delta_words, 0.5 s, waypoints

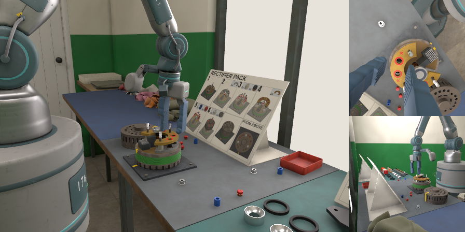R -26 268 824, -7 100 4, -88 -8 47, 43. Camera 399, 0 27 96, 100 0 0

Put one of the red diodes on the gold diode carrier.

R up 12 tipaway 0
